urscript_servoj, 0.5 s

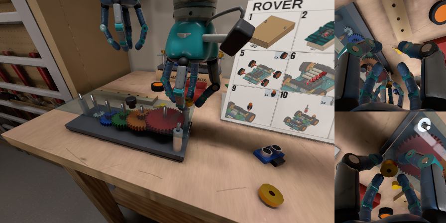R joints 88 5 -68 80 82 -95 0, 369 99 86, -1 -1 -100, -2 100 -1, 35, tips 0 -24 123, 24 0 123, 0 24 123, -24 0 124. L joints 79 71 -60 112 -81 96 89, 426 284 173, 0 0 -100, 86 50 0, 36, tips 0 25 123, 24 0 123, 0 -25 123, -25 0 123. Torso joints 405. Base. Head 26 33. Camera 157 39 197, 75 37 -55, 44 -90 0
servoj([1.5393, 0.0808, -1.1929, 1.3982, 1.4330, -1.6562, -0.0024]) # right
rq_move(185) # right
set_thumb([0.000, -0.024, 0.123]) # right
set_index([0.024, 0.000, 0.123]) # right
set_middle([0.000, 0.024, 0.123]) # right
set_ring([-0.024, 0.000, 0.124]) # right
servoj([1.3712, 1.2433, -1.0551, 1.9555, -1.4146, 1.6709, 1.5515]) # left
rq_move(182) # left
set_thumb([0.000, 0.025, 0.123]) # left
set_index([0.024, 0.000, 0.123]) # left
set_middle([0.000, -0.025, 0.123]) # left
set_ring([-0.025, 0.000, 0.123]) # left
set_torso([0.405])
set_base([0.000, 0.000, 0.0000])
set_head([0.4543, 0.5768])

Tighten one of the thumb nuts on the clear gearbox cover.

servoj([1.5672, 0.0955, -1.2219, 1.3980, 1.4679, -1.6252, -1.0138]) # right
rq_move(184) # right
set_middle([0.000, 0.025, 0.123]) # right
servoj([1.3734, 1.2437, -1.0539, 1.9548, -1.4127, 1.6729, 1.5517]) # left
set_index([0.025, 0.000, 0.123]) # left
set_ring([-0.024, 0.000, 0.123]) # left
set_base([0.000, 0.000, -0.0003])
